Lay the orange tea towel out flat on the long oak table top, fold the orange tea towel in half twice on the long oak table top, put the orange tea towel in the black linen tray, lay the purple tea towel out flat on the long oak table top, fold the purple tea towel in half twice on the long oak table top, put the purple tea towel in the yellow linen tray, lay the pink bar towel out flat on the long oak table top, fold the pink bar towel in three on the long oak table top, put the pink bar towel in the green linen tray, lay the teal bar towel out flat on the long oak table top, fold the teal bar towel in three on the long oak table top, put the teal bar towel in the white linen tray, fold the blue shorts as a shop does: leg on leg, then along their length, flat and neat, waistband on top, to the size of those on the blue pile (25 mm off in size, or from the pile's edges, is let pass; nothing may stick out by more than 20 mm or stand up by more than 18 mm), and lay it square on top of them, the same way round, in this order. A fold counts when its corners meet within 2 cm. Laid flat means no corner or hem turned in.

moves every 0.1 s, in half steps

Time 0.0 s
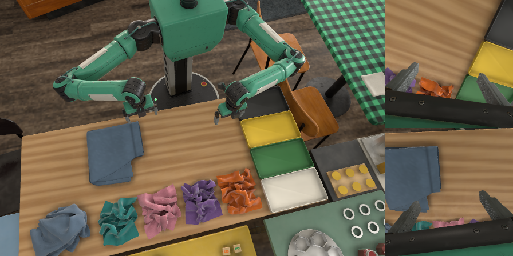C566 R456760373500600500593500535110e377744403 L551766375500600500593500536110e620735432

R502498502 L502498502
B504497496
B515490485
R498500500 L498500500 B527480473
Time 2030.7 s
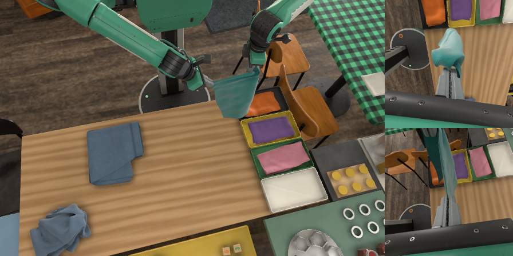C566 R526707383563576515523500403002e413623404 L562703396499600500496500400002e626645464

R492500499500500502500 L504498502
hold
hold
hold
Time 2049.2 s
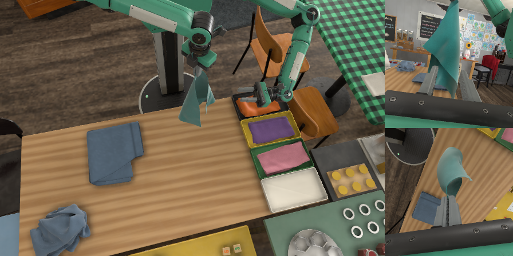C566 R512698387499600500578501437002e424619407 L562749396403480487487500599040e640721485

R496498502500474500500 L500492500500504500500
R496498504500474500500e499508492 L498492500500504500500
R498498504500472498500e501508492 L498492498500504500500
R498498502500472498500 L498492498500504500500
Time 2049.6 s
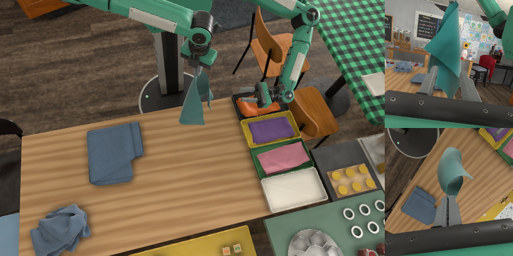C566 R513698387500600500589500454002e423621406 L563747396403480490490500599040e640721484

R498500502500474500500 L498494498500504500500
R498500502500474500500 L498494498500504500500
R496498502500474500500 L498494498500504500500
R496498502500474500500 L498492498500504500500
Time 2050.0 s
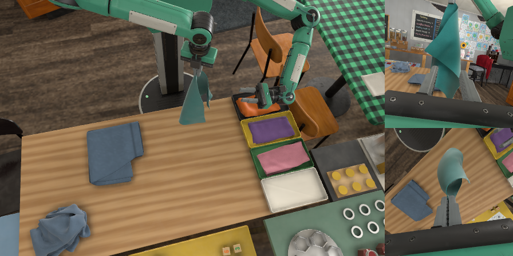C566 R512698387500600500596500472002e422623403 L563747395402479493493500600040e640721482

R496498504500474500500 L498492498500504500500
R498498504500474500500 L498492498500504500500
R498498502500474500500 L496494498500504500500
R496498502500474500500e501508492 L496494498500504500500
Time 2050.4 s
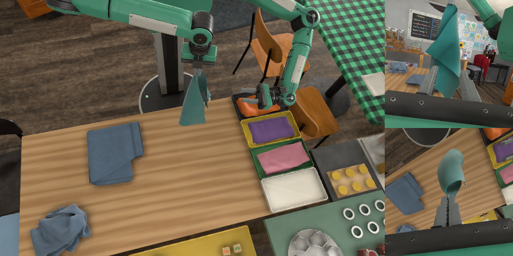C566 R513698387500600500600500491002e422626401 L563746394402479496496500600040e639721480

R496498502500472500500e501508494 L498492498500504500500
R496498502500472500500 L498492500500504500500
R498498502500474500500 L498492500500504498500
R498498502500474500500
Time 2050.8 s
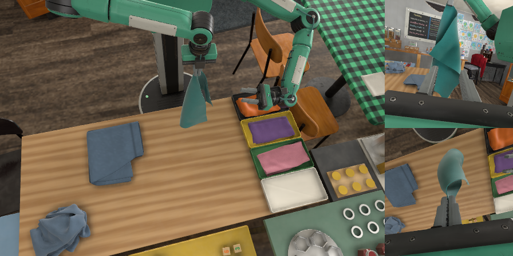C566 R512698387499600500599501511002e421628400 L563744393402480499499500600040e639720478

R496500502500474498500 L498494498500504500500
R496500504500474498500 L496494498
R496498502500474500500 L496492498498504500500
R496498502500474500500e503506494 L496492500
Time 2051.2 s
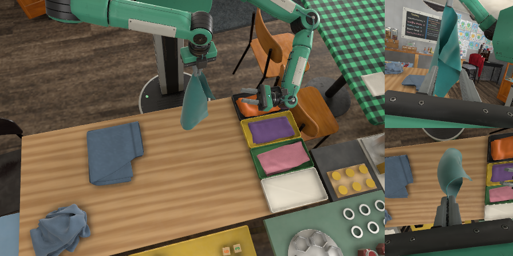C566 R512698387500600500595500531002e420630398 L563743393402480501501500600040e638720477

R498498502500474500500 L498492498500504500500
R498498504498474500500
R496498504498474500500 L498494498500504500500
R496498502500474500500 L500494498
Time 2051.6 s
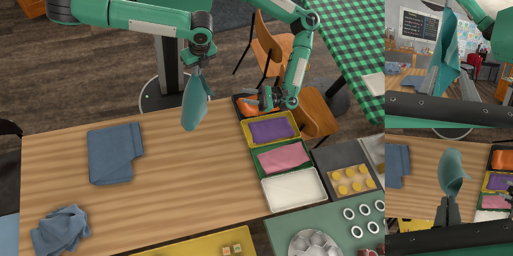C566 R512698387500600500587500549002e420631397 L563742392402479504504500600040e638720475

R498498502500474500500 L498492498500504500500
R498500502500474500500 L498494498
R498500504500474500500 L498494498500504500500
R496498504500474500500 L498494498
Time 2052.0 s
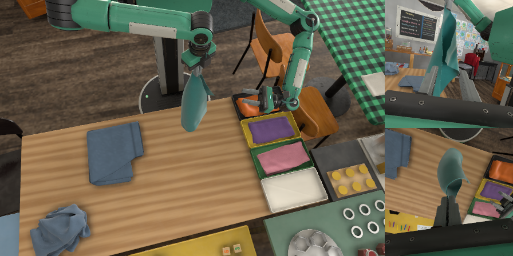C566 R512698387500600500576500565002e420634395 L564742391402479506506500600040e637720474

R496498502500474500500e500508496 L498494498500504500500
R496498502500476500500 L498494500e495494485
R498498502500484500500
L498496502
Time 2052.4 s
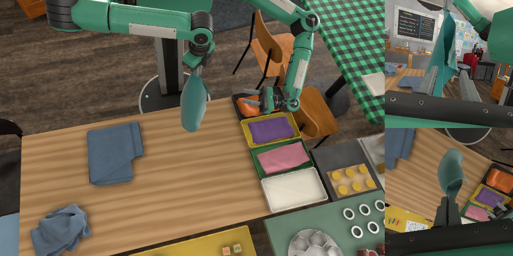C566 R512698387500600500566500575002e420635394 L564741391402479508508500600040e637719472

hold
hold
hold
hold
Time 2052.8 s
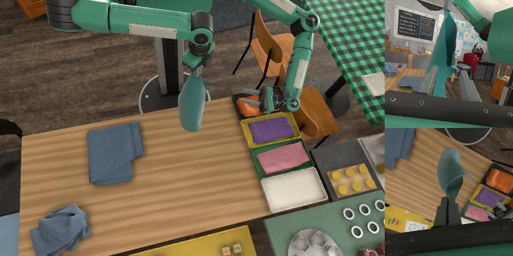C566 R512698387500600500566500575002e420635394 L564741391402479508508500600040e637719472

hold
hold
hold
hold
